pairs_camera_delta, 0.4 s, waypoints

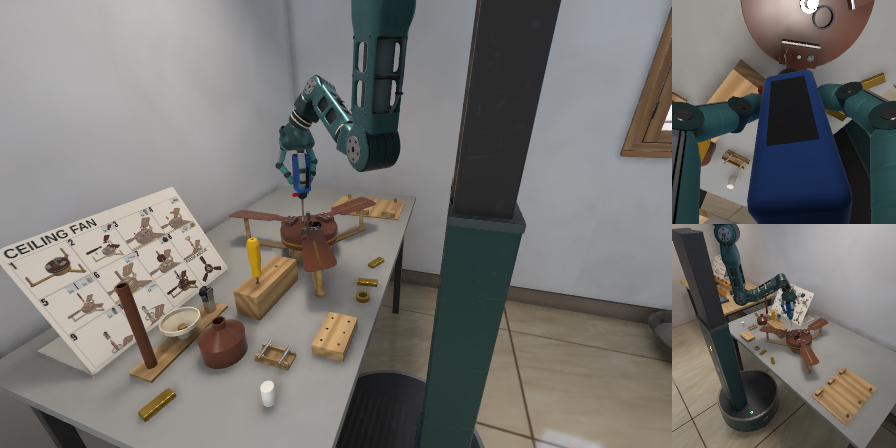R -104 -126 885, 3 91 42, 98 6 -19, 38, tips 0 -24 150, 31 18 154, -19 11 158. Base. Camera 1249, -3 -91 -41

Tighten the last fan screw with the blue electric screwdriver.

position x=-1 y=+1 z=+1 rotation rx=-4.5 ry=+1.1 rz=-2.0 grip=-15 thumb thumb_x=+0 thumb_y=+21 thumb_z=-11 index index_x=-37 index_y=-21 index_z=-21 middle middle_x=+11 middle_y=-6 middle_z=-4 | base forward=+0 left=+0 turn_left=+0.0
